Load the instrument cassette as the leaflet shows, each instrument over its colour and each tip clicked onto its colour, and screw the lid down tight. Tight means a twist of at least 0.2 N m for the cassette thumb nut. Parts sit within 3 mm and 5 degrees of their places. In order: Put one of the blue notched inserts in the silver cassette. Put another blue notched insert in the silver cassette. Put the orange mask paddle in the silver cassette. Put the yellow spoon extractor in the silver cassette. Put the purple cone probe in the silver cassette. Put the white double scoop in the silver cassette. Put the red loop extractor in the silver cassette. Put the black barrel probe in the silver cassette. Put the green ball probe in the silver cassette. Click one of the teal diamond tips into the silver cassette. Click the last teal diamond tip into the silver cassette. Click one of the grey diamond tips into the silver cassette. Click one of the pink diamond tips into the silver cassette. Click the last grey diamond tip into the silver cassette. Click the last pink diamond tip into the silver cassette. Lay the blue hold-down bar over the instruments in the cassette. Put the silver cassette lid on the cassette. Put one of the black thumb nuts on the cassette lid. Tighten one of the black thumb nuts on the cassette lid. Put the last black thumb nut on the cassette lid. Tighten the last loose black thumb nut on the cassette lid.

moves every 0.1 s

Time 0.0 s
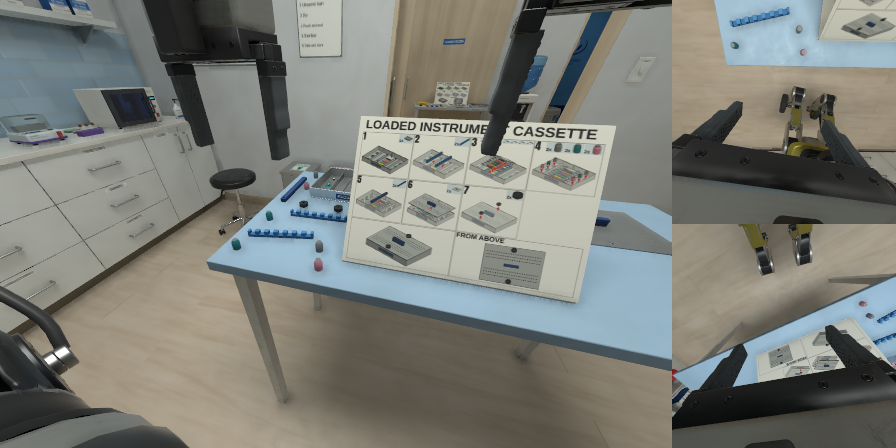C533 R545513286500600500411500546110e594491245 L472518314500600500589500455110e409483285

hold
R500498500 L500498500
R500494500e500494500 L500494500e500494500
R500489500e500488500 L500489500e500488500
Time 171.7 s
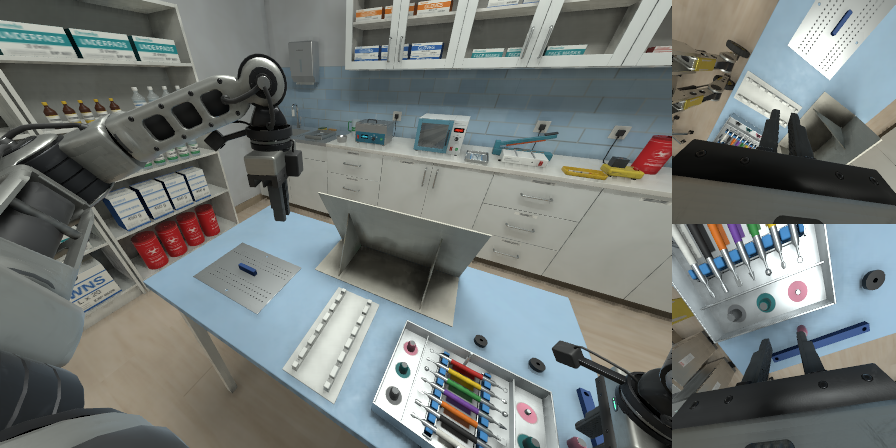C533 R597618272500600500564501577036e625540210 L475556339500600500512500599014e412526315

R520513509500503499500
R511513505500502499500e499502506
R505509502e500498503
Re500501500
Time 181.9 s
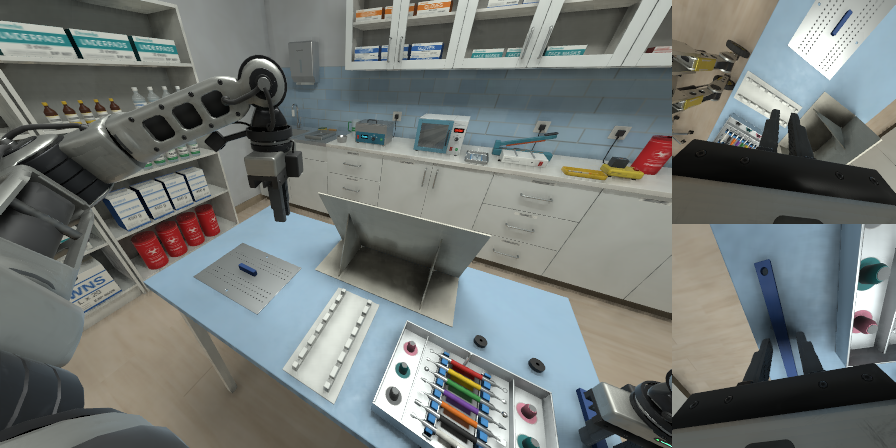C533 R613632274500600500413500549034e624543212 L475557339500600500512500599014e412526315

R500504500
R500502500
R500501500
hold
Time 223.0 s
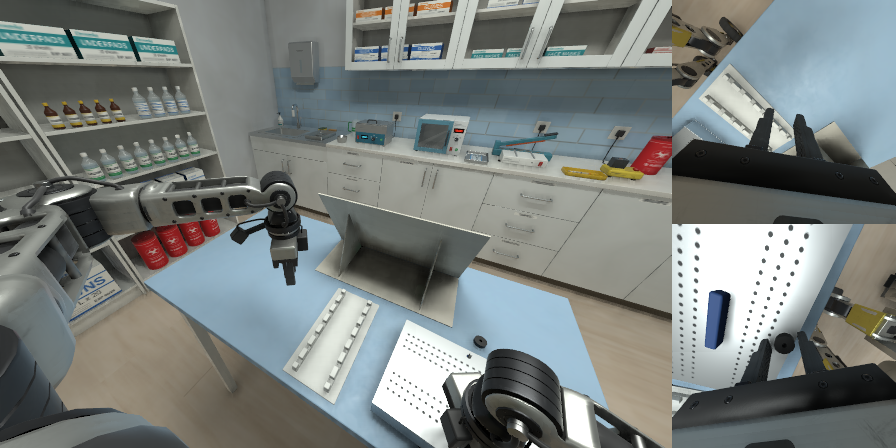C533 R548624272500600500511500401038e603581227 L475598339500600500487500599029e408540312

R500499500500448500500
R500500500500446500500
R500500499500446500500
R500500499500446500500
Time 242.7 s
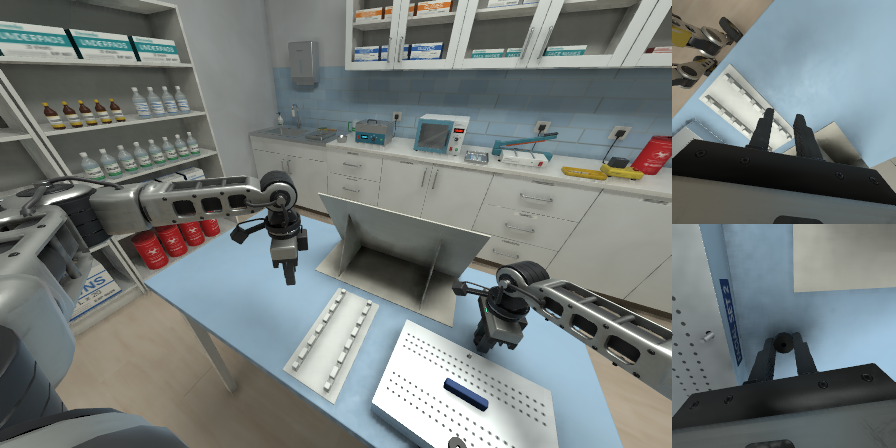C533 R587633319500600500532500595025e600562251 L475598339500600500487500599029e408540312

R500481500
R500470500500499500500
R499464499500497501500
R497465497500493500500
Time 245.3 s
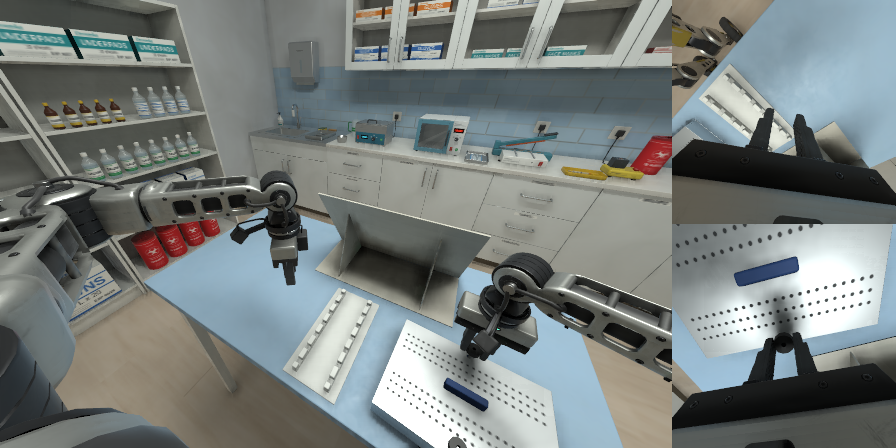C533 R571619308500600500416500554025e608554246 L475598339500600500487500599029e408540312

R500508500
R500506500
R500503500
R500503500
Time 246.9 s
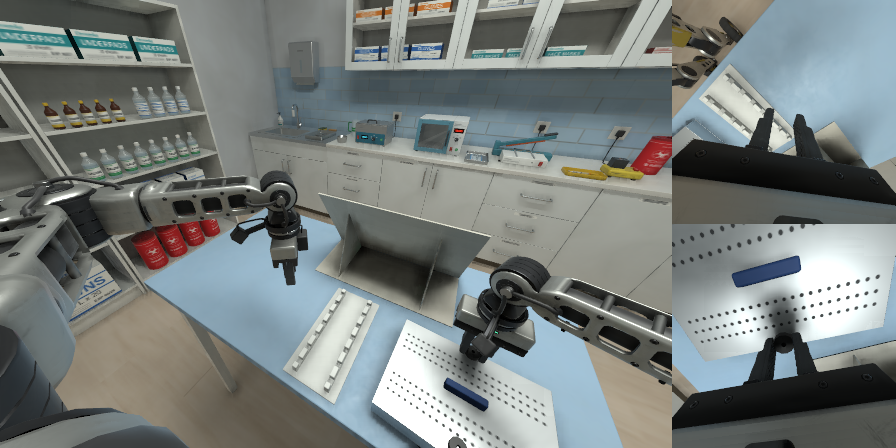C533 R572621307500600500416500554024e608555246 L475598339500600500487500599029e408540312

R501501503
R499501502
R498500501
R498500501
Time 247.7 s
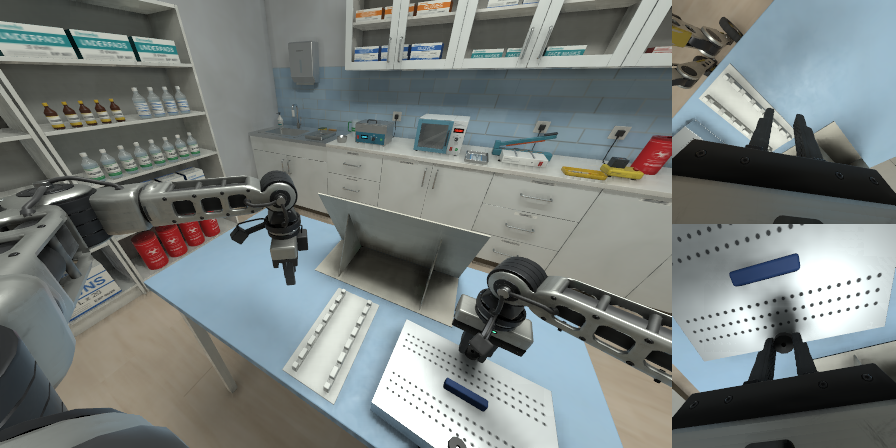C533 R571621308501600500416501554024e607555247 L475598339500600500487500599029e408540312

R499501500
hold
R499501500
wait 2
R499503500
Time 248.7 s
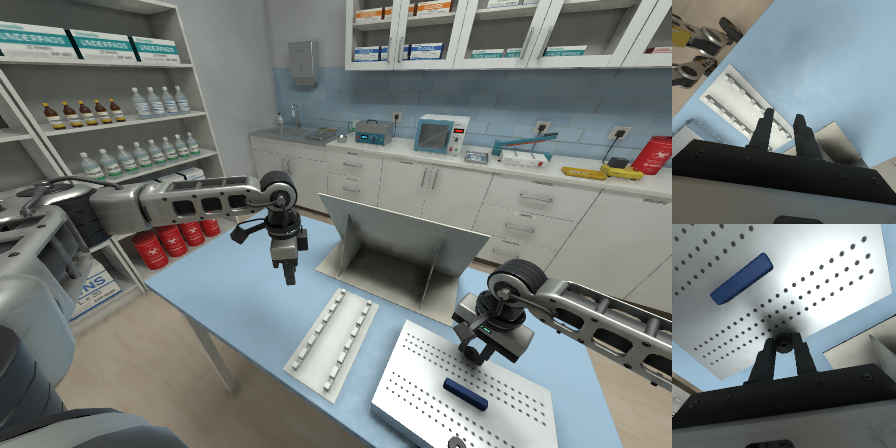C533 R572623308500600500445500584025e607557246 L475598339500600500487500599029e408540312

R498502500500554500500
R498502500500554500500
R498502500500554500500
R498502500500554500500
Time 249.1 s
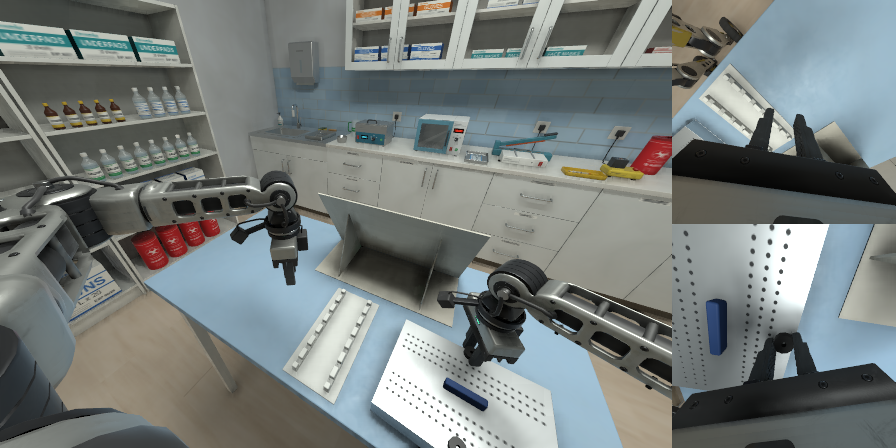C533 R572623308500600500522500597024e606559245 L475598339500600500487500599029e408540312

R498502501501554500500
R498502501501554500500
R498502501500554500500
R498502501500554500500
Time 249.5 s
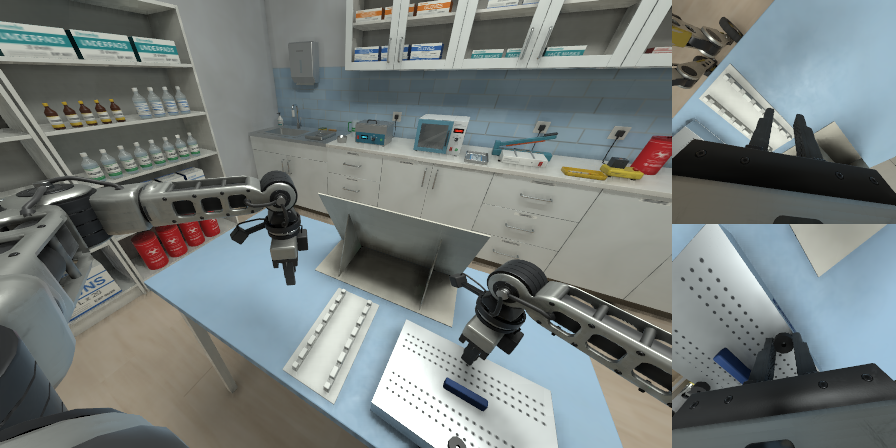C533 R571623307500600499586500552024e605562245 L475598339500600500487500599029e408540312

R499502501501554500500
R499502501501553500500
R499502502501554500500
R499502502501554500500
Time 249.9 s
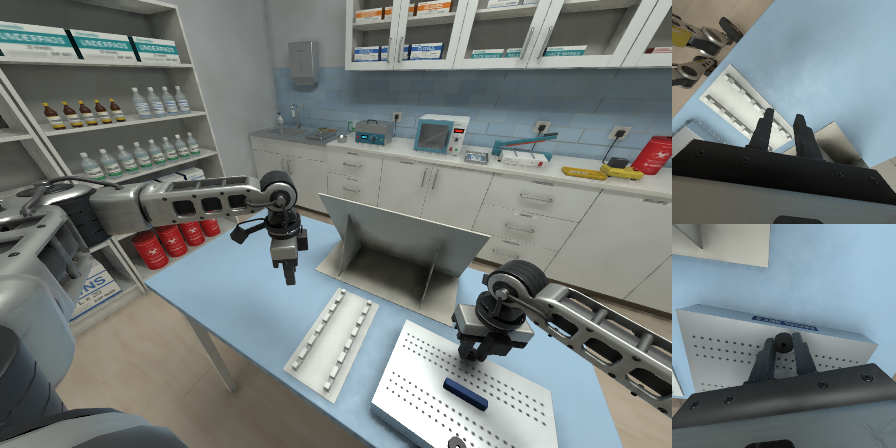C533 R571623307500600500597500475024e604566244 L475598339500600500487500599029e408540312

R499502502501554500500
R499502501500554500500
R500502501500554500500
R500502501501554500500
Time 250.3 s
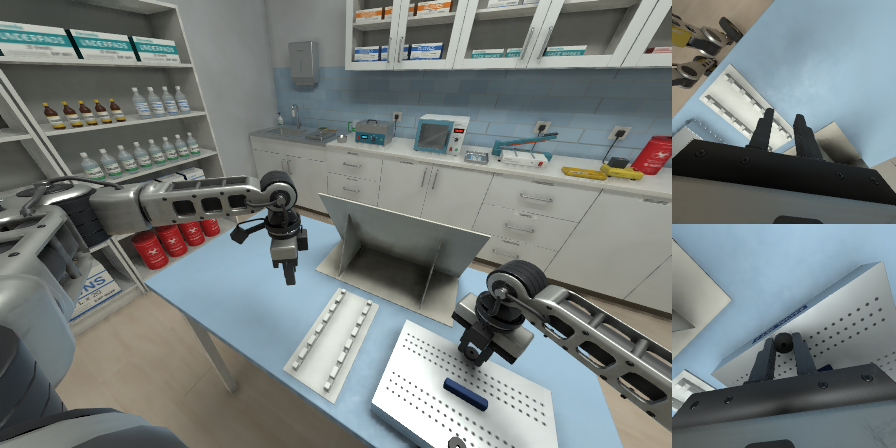C533 R571623307500600500549500413024e602570243 L475598339500600500487500599029e408540312

R500501501501554500500
R500501501500554500500
R500501501500554500500
R500501501500554500500
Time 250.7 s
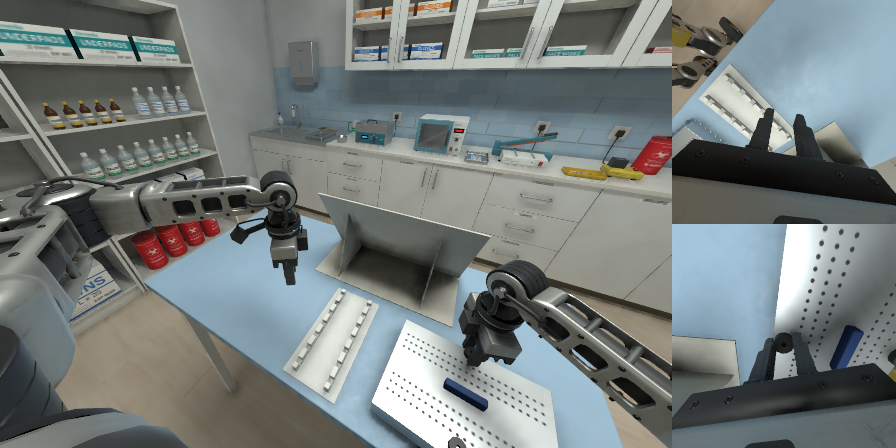C533 R571623308500600500471500404024e600574242 L475598339500600500487500599029e408540312

R500501500500551500514
R500501500500532500513
R500501500500511500500
hold
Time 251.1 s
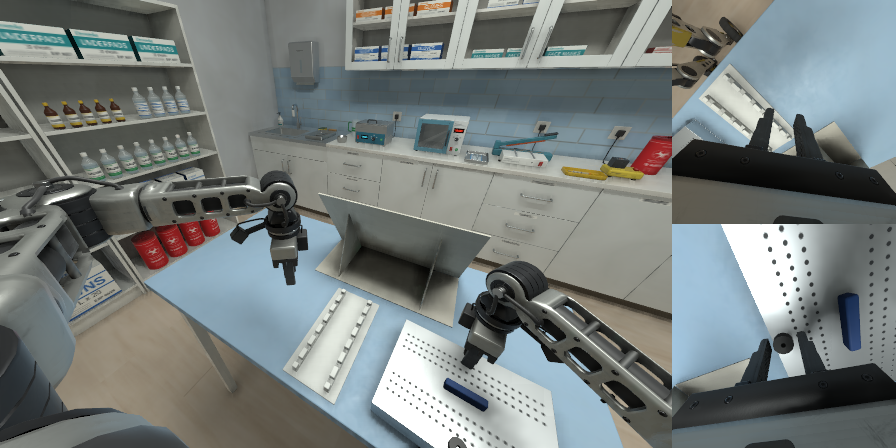C533 R571623308500600500437500422037e598577241 L475598339500600500487500599029e408540312

R500500500500496500500
R500500500500478500500
R501500500500457500500
R501500500500448500500
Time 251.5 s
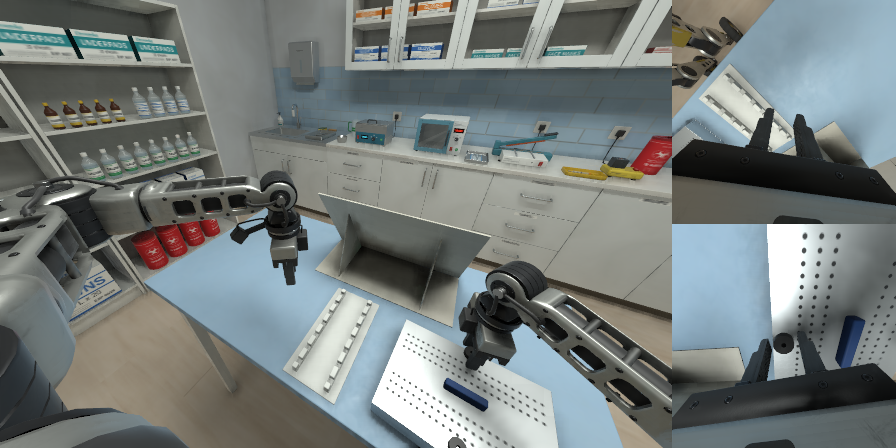C533 R571623308500600500476500403037e599575242 L475598339500600500487500599029e408540312

R500500500500446500500
R500499500500446500500
R500499500500446500500
R500500500500446500500
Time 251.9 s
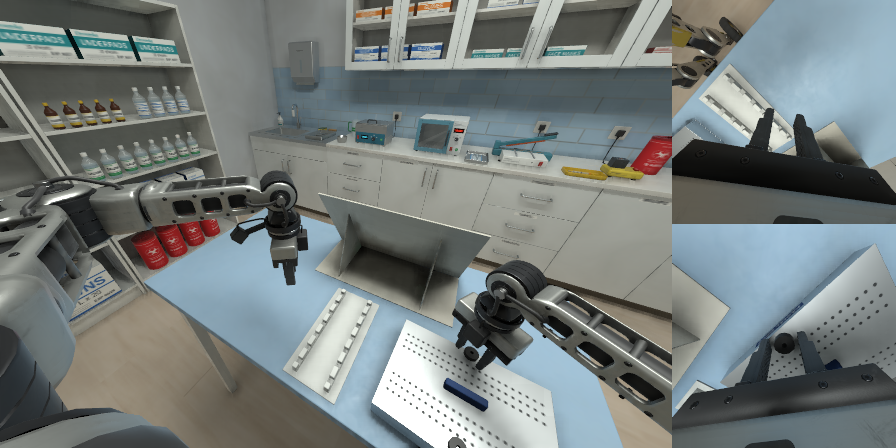C533 R571623308500600500554500416037e602570243 L475598339500600500487500599029e408540312

R500500500500446500500
R500500500500446500500
R500500500500446500500
R500500500500446500500
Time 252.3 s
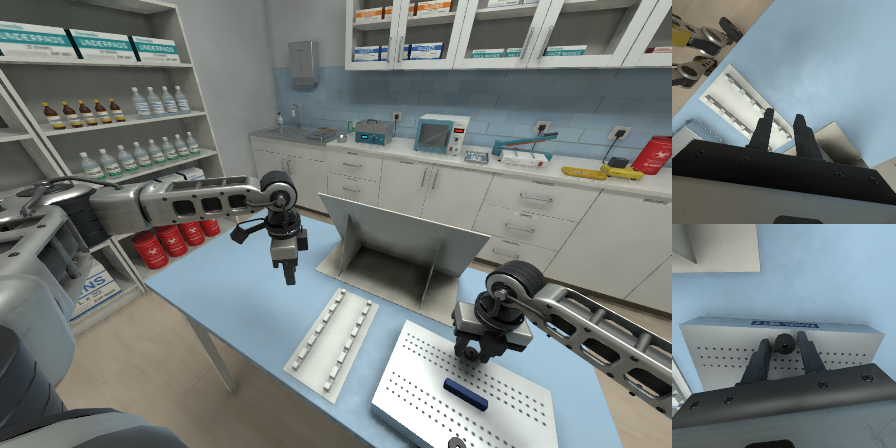C533 R571623308500600500598500481037e604566244 L475598339500600500487500599029e408540312

R500500500500446501500
R500500500500446500500
R500500500500446500500
R500500500500446500500
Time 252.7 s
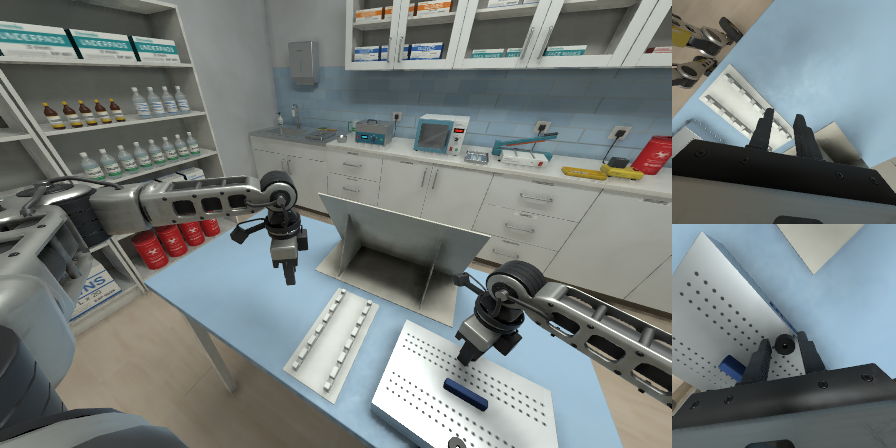C533 R571623308500600500581500559037e605562245 L475598339500600500487500599029e408540312

R500500500500446500500
R500500500500446500500
R500500500500446500500
R500500500500446500500
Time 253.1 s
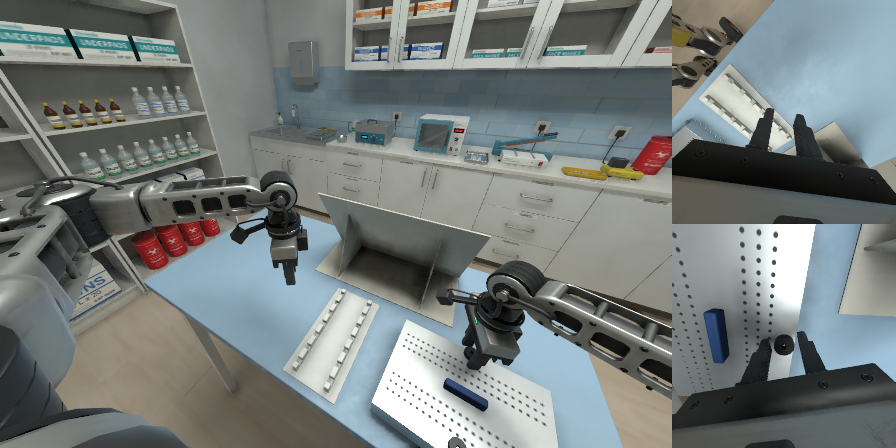C533 R571623308500600500513500599037e606559245 L475598339500600500487500599029e408540312

R500500500500446500500
R500500501500446500500
R500500500499446500500
R500500500499446500500
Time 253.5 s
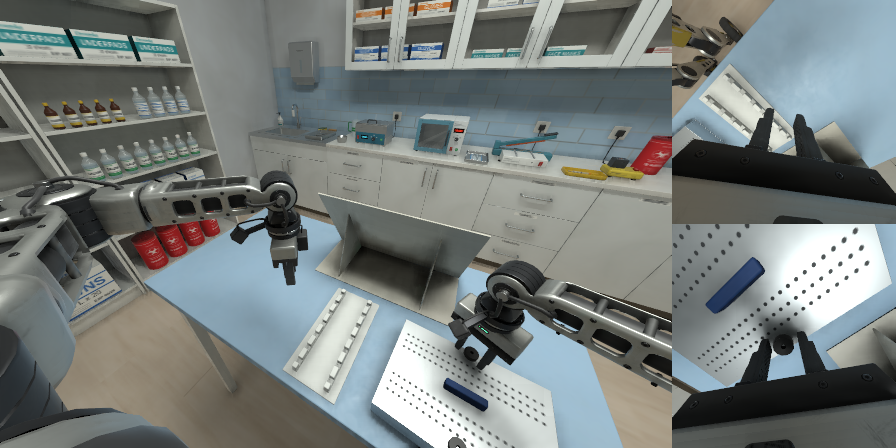C533 R571623308500600500437500578037e607556246 L475598339500600500487500599029e408540312

R500499500500446500500
R500500500500446500500
R500500500500446500500
R500500500500446500500
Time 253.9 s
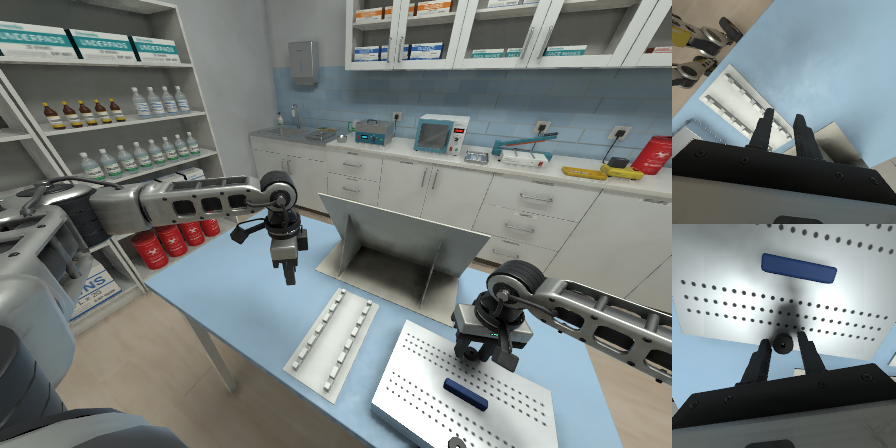C533 R571623308500600500400500507037e607554247 L475598339500600500487500599029e408540312

R500500500500449500500
R500500500500468500500
R500500500500489500500
hold
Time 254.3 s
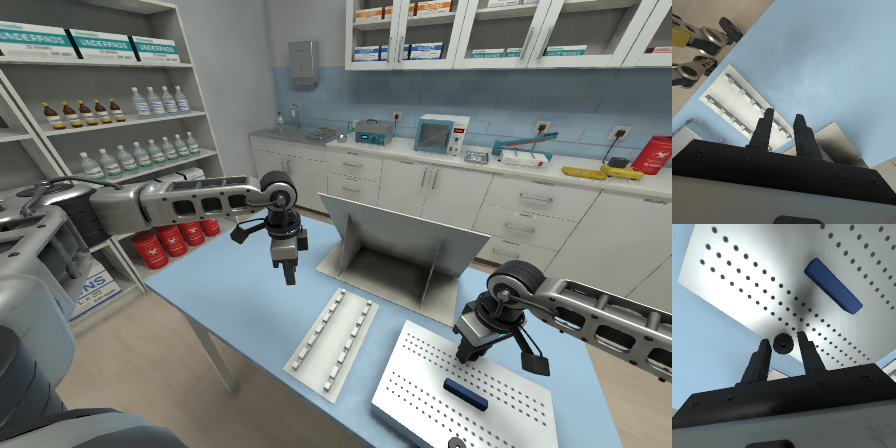C533 R571623308500600500405500469037e607552247 L475598339500600500487500599029e408540312

hold
R500500500500500500482
hold
hold
hold
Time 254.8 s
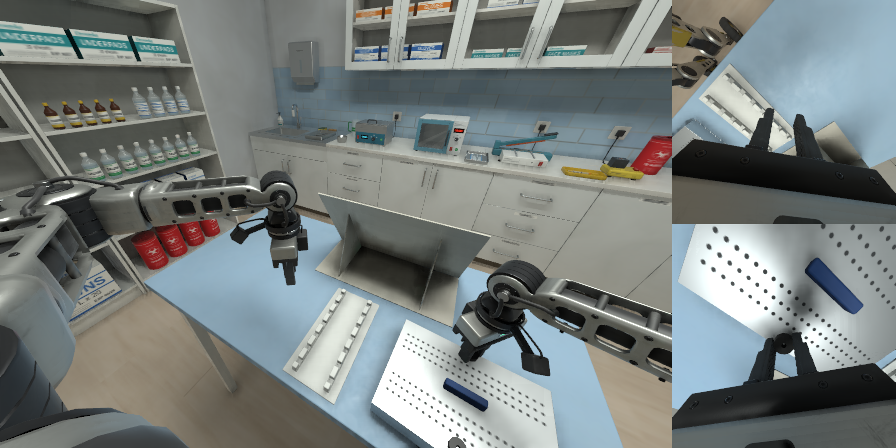C533 R571623308500600500405500469025e607552247 L475598339500600500487500599029e408540312

R500500500500512500500
R500500500500534500493
R500500500500549500504
R499500500500553500500
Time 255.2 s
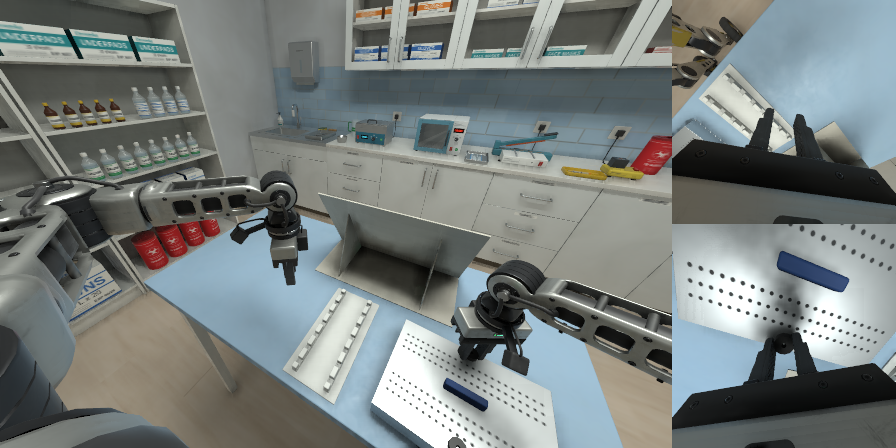C533 R571623308500600500401500512024e607553247 L475598339500600500487500599029e408540312

R499500500500554500500
R499500500500554500500
R499500500500554500500
R499500500500554500500
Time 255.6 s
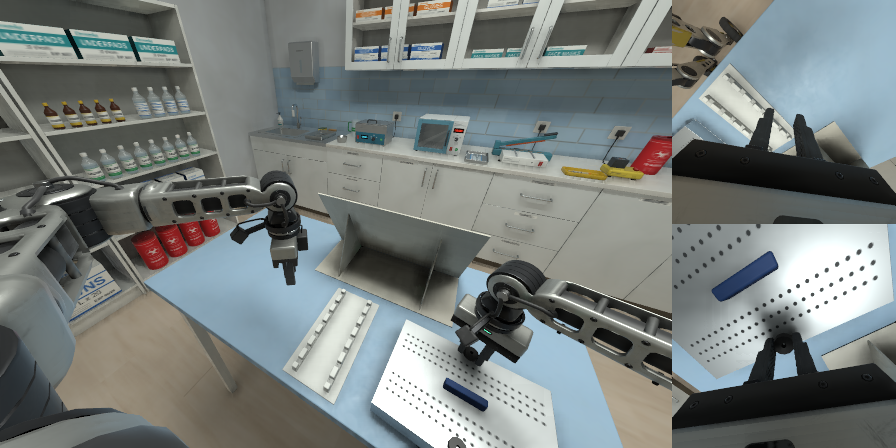C533 R571623308500600500440500580024e607556246 L475598339500600500487500599029e408540312

R499500500500554500500
R499500500500554500500
R499500500500554500500e498510497
R499500501500554500500
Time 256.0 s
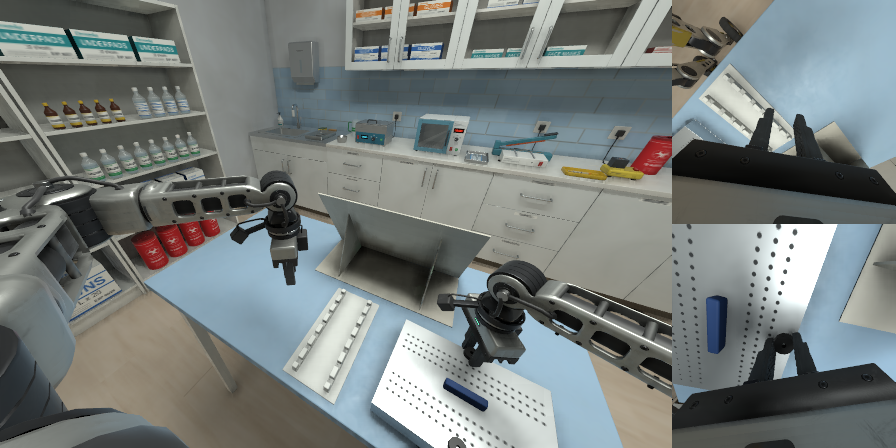C533 R571623307500600500517500599024e606559245 L475598339500600500487500599029e408540312

R499500501500554500500
R499500501501554500500
R499500501501554500500
R499500501500554500500
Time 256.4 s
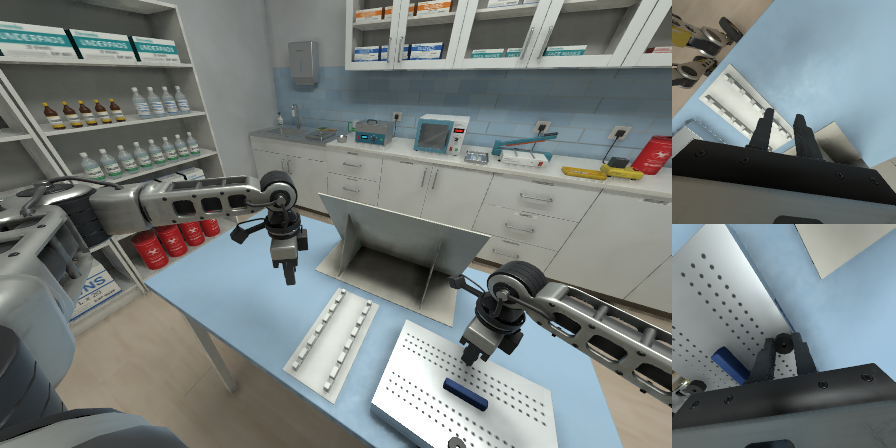C533 R571623307500600500583500555024e605562244 L475598339500600500487500599029e408540312

R499500501500554500500
R499500501501554500500
R499499501500554500500
R499499501500554500500
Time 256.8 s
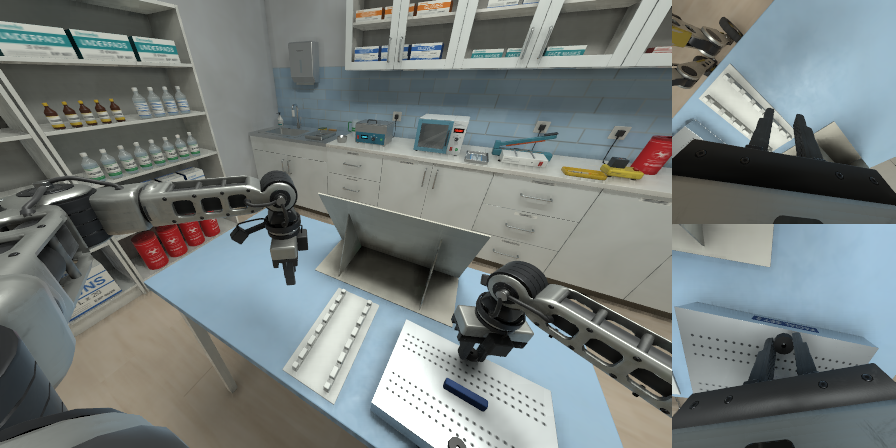C533 R571623307500600499597500477025e604566244 L475598339500600500487500599029e408540312

R500499501500554500500
R500499501500554500500
R500499501500554499500
R500499501500554499500
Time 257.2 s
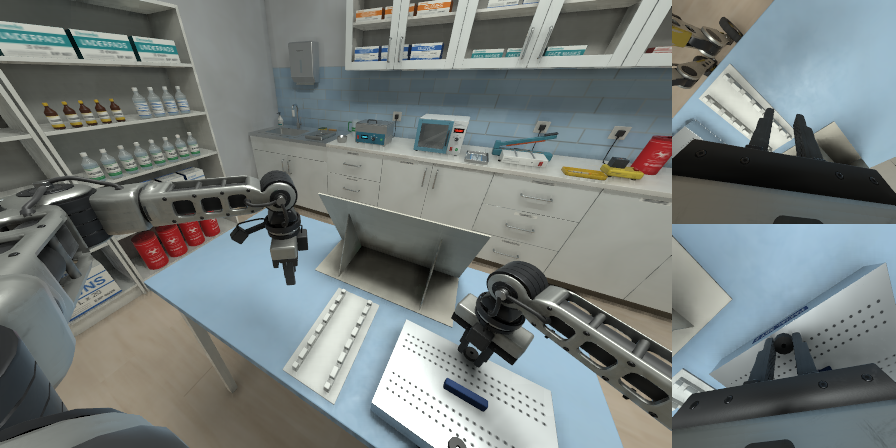C533 R571623307500600500551500414025e602570243 L475598339500600500487500599029e408540312

R500499501500555500500
R500499501500555500500
R500499501500554500500e491513498
R500499500500554500500
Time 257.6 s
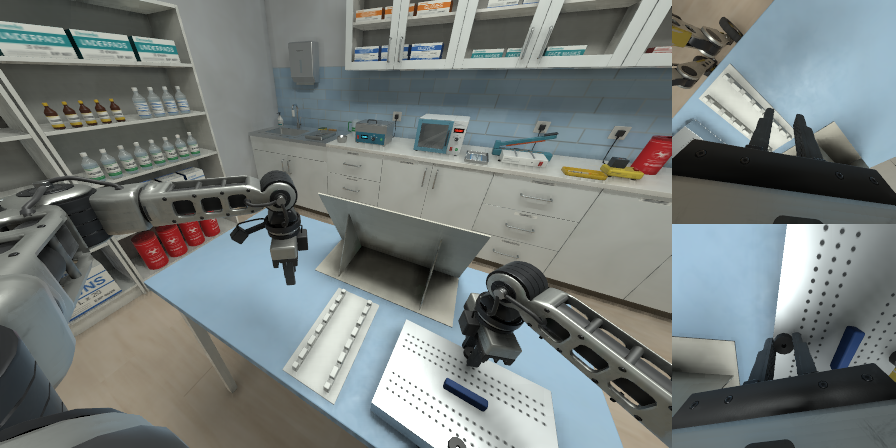C533 R571623308500600500471500404024e599575242 L475598339500600500487500599029e408540312

R500499500500542500514
R500499500500520500513
hold
hold
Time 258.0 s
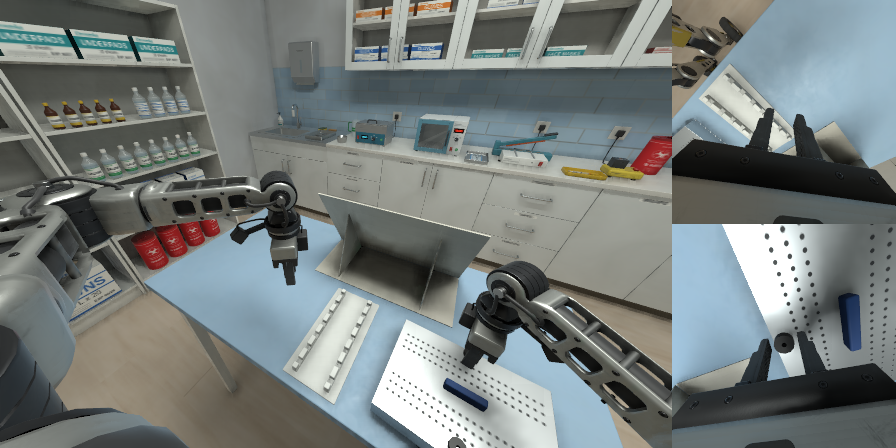C533 R571623308500600500438500422037e598577241 L475598339500600500487500599029e408540312

R500501500500488500500
R500501500500466500500
R500500500500451500500
R500500500500446500500
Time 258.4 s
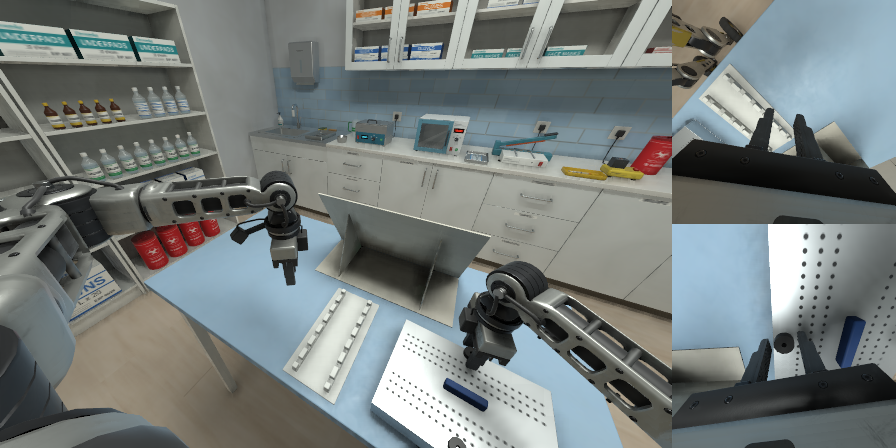C533 R571623308500600500476500403037e600575242 L475598339500600500487500599029e408540312

R500500500500446500500
R500500500500446500500
R500499500500446500500
R500500500500446500500
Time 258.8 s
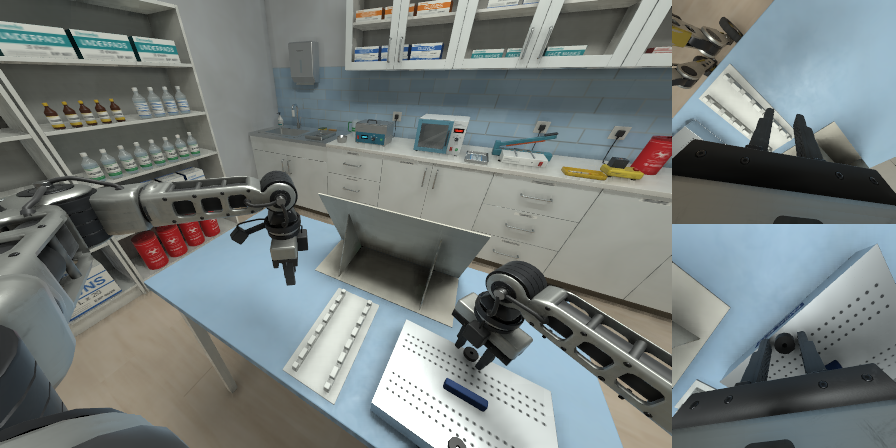C533 R571623308500600500554500416037e602570243 L475598339500600500487500599029e408540312

R500500500500446500500
R500500500500446500500
R500500500500446500500
R500500500500446500500
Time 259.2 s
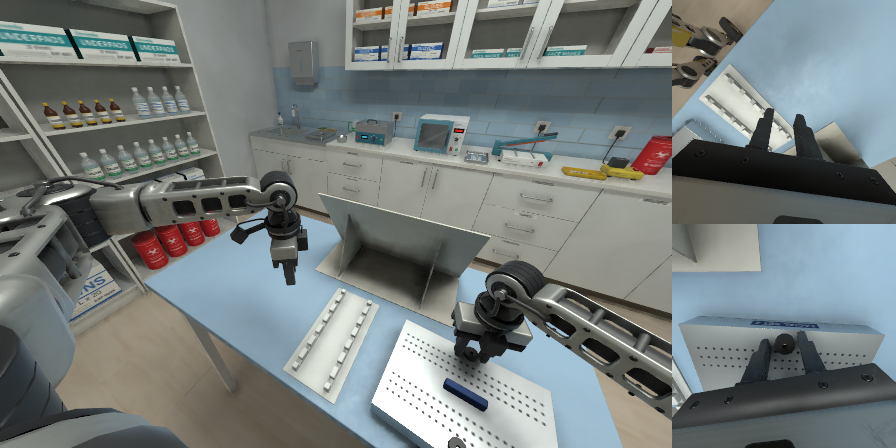C533 R571623308500600500598500482037e604566244 L475598339500600500487500599029e408540312

R500500499500446500500
R500499500500446500500
R500499500500446500500
R501500500500446500500
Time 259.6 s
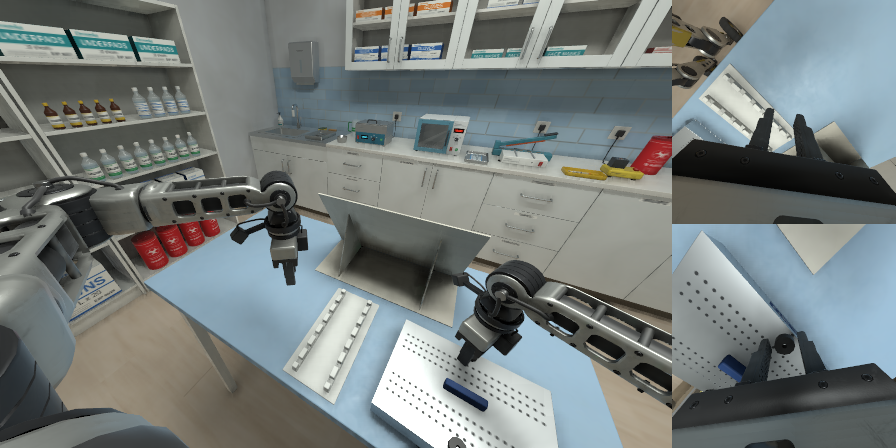C533 R571623308500600500581500559037e606562245 L475598339500600500487500599029e408540312

R500500500500446500500
R500500500500446500500
R500500500500446500500
R500500500499446500500
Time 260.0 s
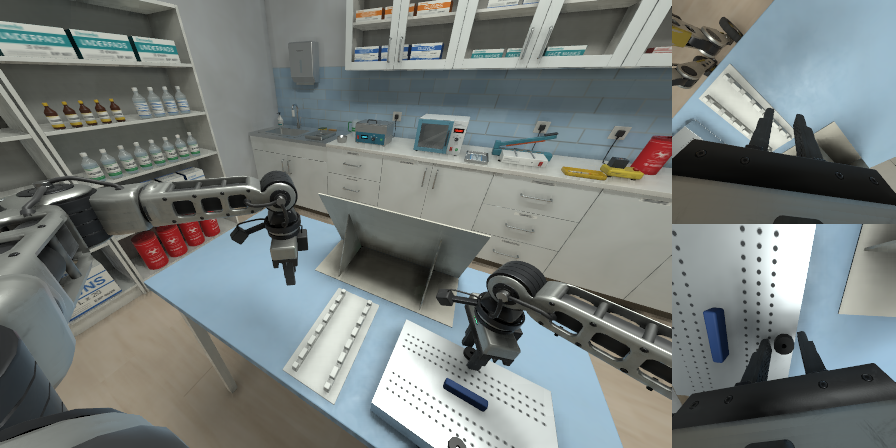C533 R571623308500600500512500599037e607559245 L475598339500600500487500599029e408540312

R500500500499446500500
R500500501500446500500
R500500500500446500500
R500500500500446500500
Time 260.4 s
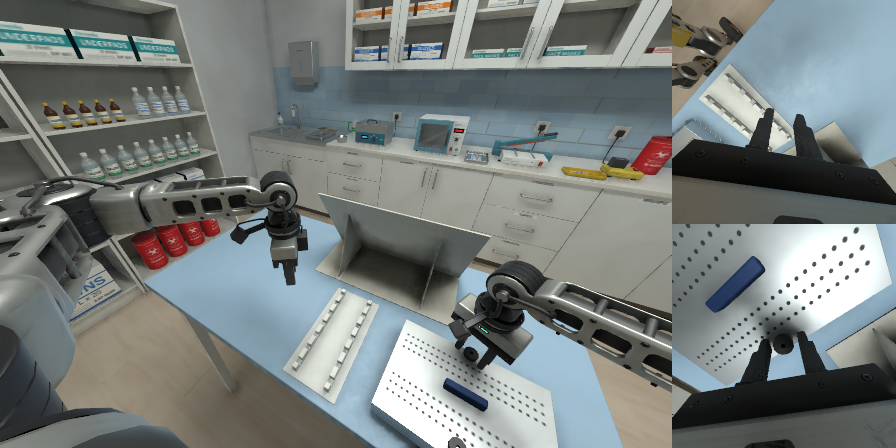C533 R571623308500600500436500577037e607556246 L475598339500600500487500599029e408540312

R500500500500446500500
R500500500500446500500
R500499500500446500500
R500500500499446500500
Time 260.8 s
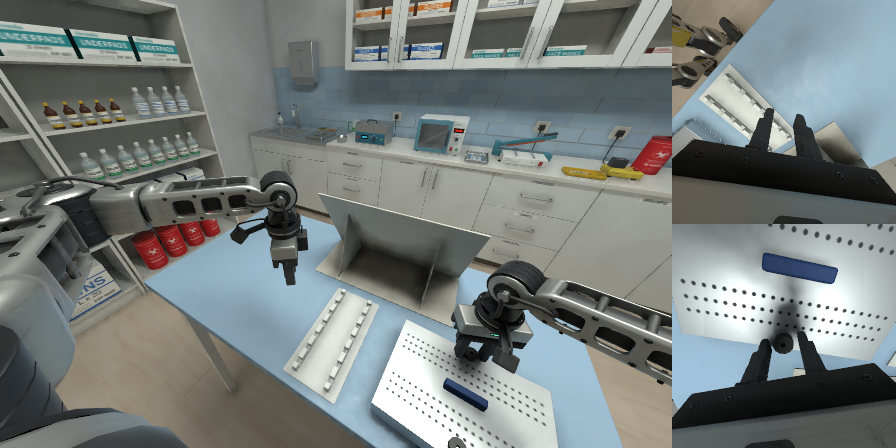C533 R571623308500600500400500507037e607553247 L475598339500600500487500599029e408540312

R500500500499458500500
R500500500500480500500
hold
hold
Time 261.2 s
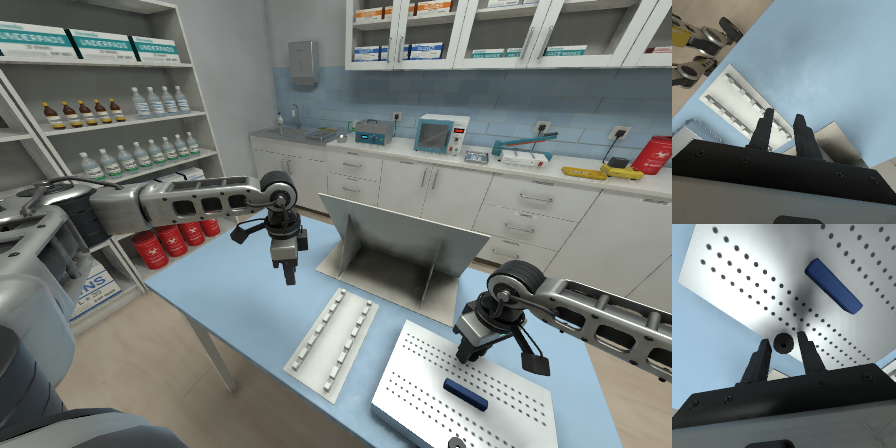C533 R571623308500600500405500469037e607552247 L475598339500600500487500599029e408540312

R500500500500500500482
hold
hold
hold
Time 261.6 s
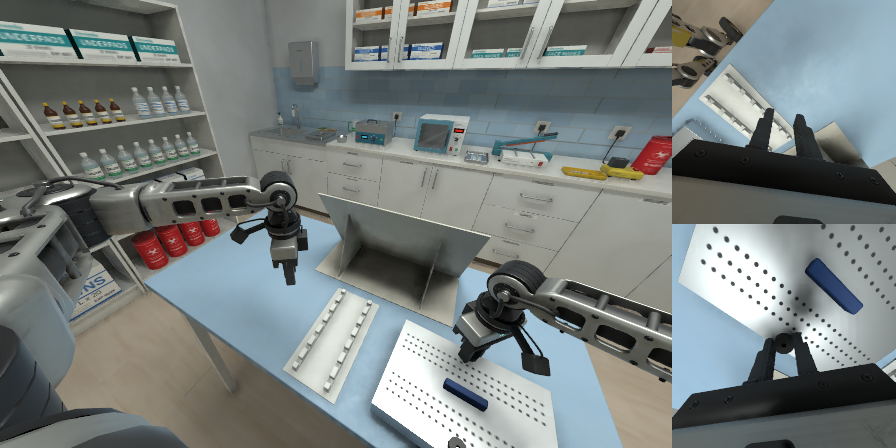C533 R571623308500600500405500469025e607552247 L475598339500600500487500599029e408540312

R500500500500504500492
R500500500500523500500
R500500500500543500500
R500500500500552500500
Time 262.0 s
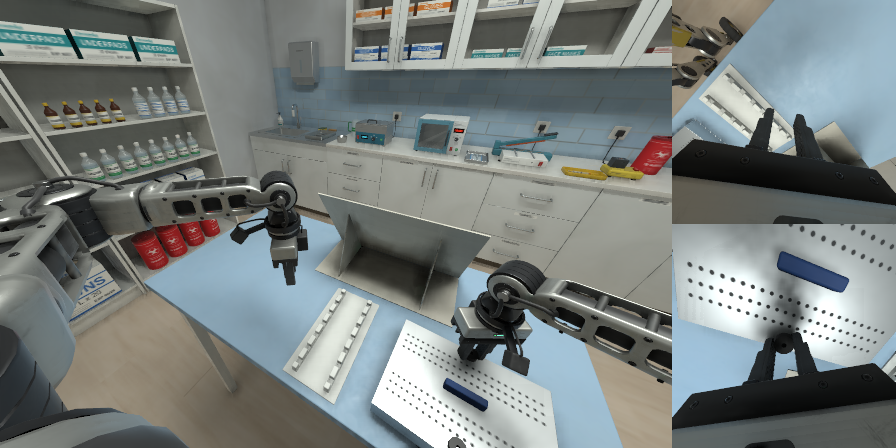C533 R571623308500600500401500512025e607553247 L475598339500600500487500599029e408540312

R499500500500554500500
R499500500500554500500
R499500500500554500500
R499500500500554500500
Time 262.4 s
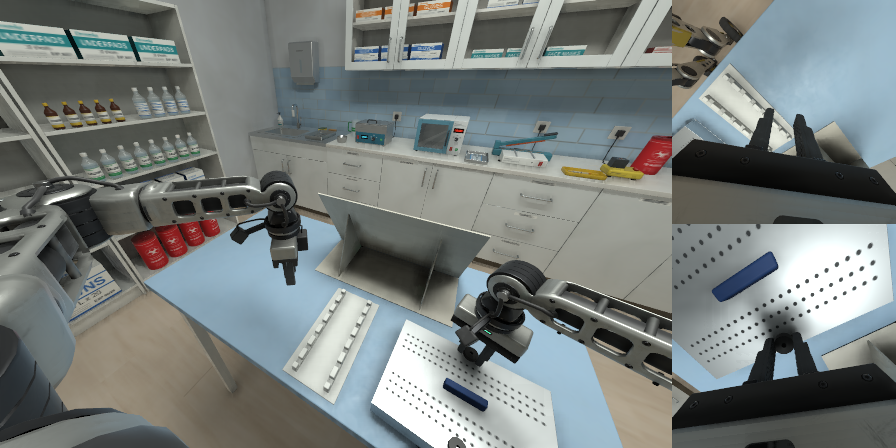C533 R571623308500600500440500580025e607556246 L475598339500600500487500599029e408540312

R499500500500554500500
R499500500500554500500
R499500500500554500500
R499500501500554500500
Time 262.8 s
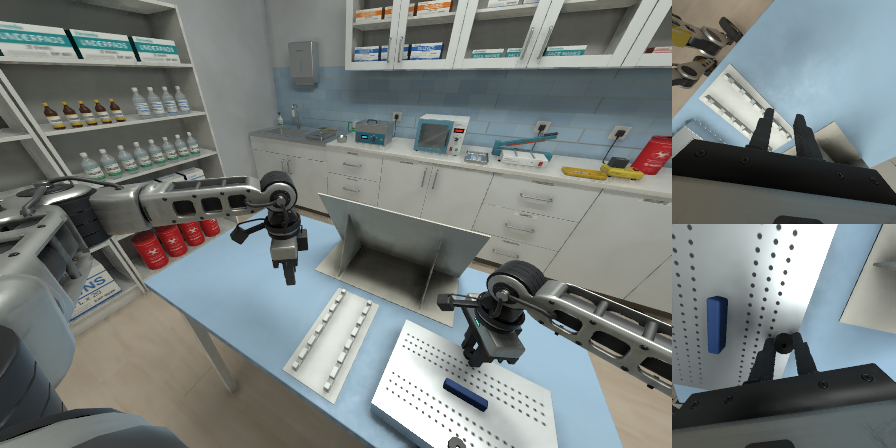C533 R571623307500600500517500599025e606558246 L475598339500600500487500599029e408540312

R499500501500554500500
R500500501501554500504
R500500500501554500500
R500500500500554500500e497511497
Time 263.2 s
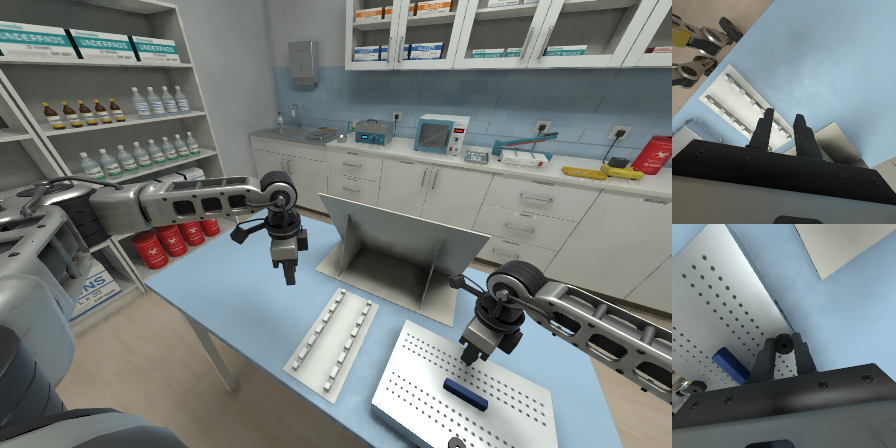C533 R571623308500600500583500555025e606561245 L475598339500600500487500599029e408540312

R500500500500554500500
R500500500500554500500
R500500500500554500500
R499500500500554500500
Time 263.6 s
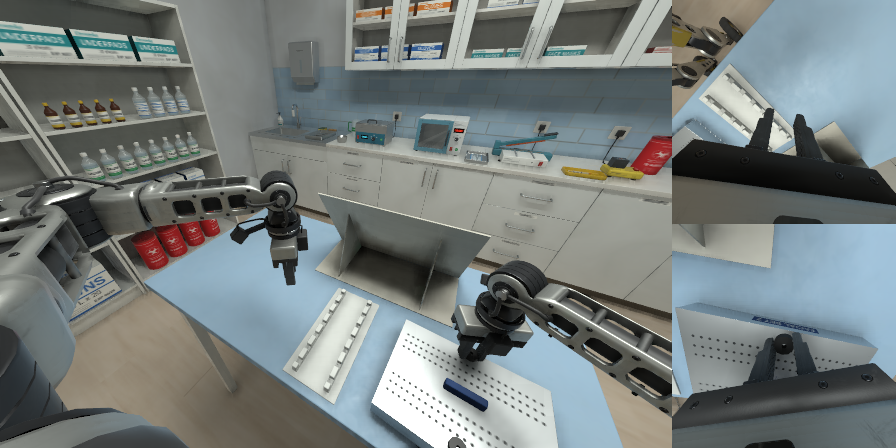C533 R571623308500600500597500477025e604565244 L475598339500600500487500599029e408540312

R499500500500554500500
R499500500500554500500
R499500500500554500500
R499500500500554500500
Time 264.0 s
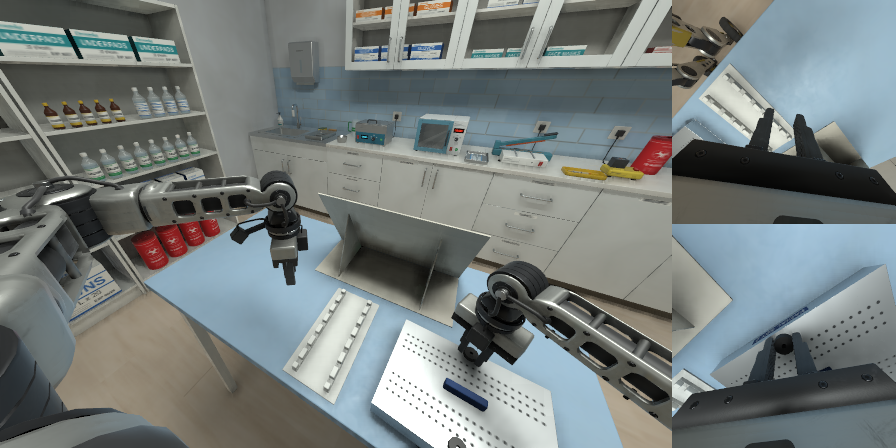C533 R571623308500600500550500414025e603569243 L475598339500600500487500599029e408540312

R499500500500554500500
R499500500500554500500
R499499500500554500500
R499499500500554500500
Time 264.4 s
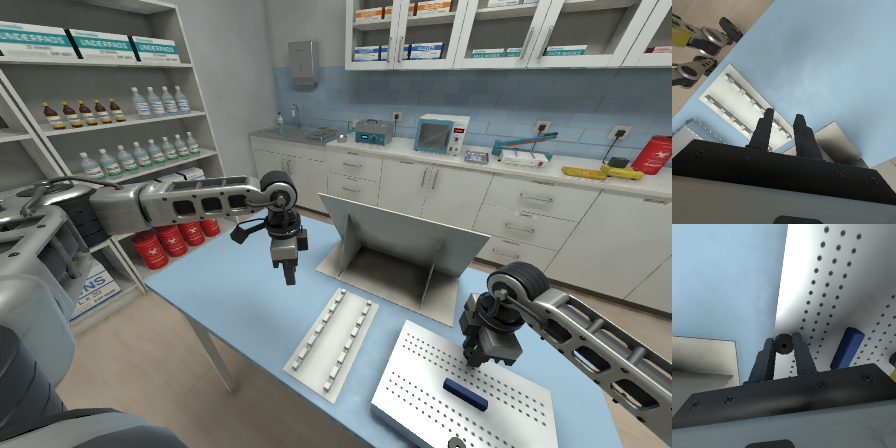C533 R571623307500600500472500404025e600574242 L475598339500600500487500599029e408540312

R499499501500550500514
R499499501500532500513
hold
hold
